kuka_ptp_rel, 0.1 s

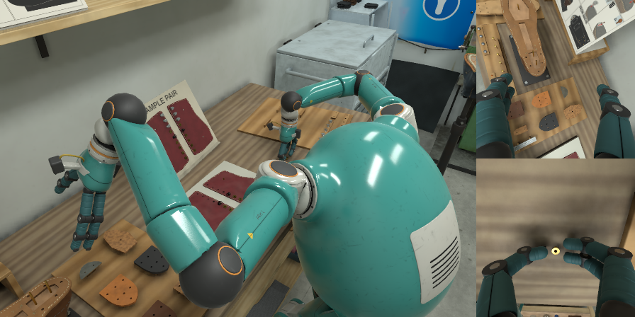R joints 96 64 -69 124 -94 88 -33, 412 -141 828, 0 0 -100, 42 -91 0, 21, tips 0 -20 129, 12 18 130, -12 18 130. L joints 117 146 -62 119 -94 104 -6, 244 625 1129, 20 54 -82, 98 -7 19, 126, tips 0 75 145, 12 -74 147, -12 -74 147. Torso joints 392. Base. Camera -338 676 1611, 64 -50 -58, -62 -79 0

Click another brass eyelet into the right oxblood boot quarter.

R: PTP_REL {A1 0.52, A2 0.07, A3 -0.81, A4 -0.04, A5 0.07, A6 -0.55, A7 0.06}
R: GRIP(20.4)
